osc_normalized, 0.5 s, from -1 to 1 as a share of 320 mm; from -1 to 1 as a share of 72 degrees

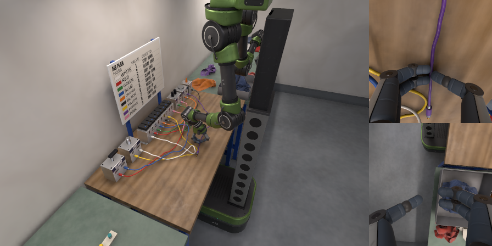R -46 -616 277, -3 16 -99, 98 18 0, 27, tips 0 -22 129, 12 21 131, -12 21 130. L 194 120 2, -3 0 -100, -99 -15 3, 0, tips 0 9 131, 12 -8 132, -12 -7 132. Base. Camera -152 1073 969, 34 -71 -62, -91 -41 -3

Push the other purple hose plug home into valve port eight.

[0.000, 0.000, 0.000, 0.000, 0.000, 0.000, 0.57, 0.000, 0.000, 0.000, 0.000, 0.000, 0.000, 0.000, 0.000, 0.000, -0.077, -0.151, 0.000, 0.000, -0.016, -0.068, 1.00, 0.000, -0.014, -0.011, 0.000, 0.006, -0.006, 0.000, 0.007, -0.006, 0.000, 0.000, 0.000]
